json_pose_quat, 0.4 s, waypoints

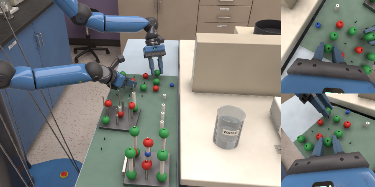R 510 166 50, 50 65 -57, 79 -61 0, 30. L 611 277 48, 23 -53 -82, -92 -39 0, 30. Base. Camera 752 -860 714, -16 81 -57, 98 18 -2
{"right": {"position": [0.510, 0.166, 0.050], "rotation": [0.204, -0.795, -0.393, -0.415], "gripper": 0.030}, "left": {"position": [0.611, 0.277, 0.048], "rotation": [0.166, 0.794, -0.528, 0.252], "gripper": 0.030}, "base": [0.000, 0.000, 0.000]}

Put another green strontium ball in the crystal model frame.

{"right": {"position": [0.521, 0.109, 0.139], "rotation": [0.221, -0.777, -0.428, -0.405], "gripper": 0.021}, "left": {"position": [0.576, 0.209, 0.103], "rotation": [0.170, 0.786, -0.539, 0.251], "gripper": 0.022}}
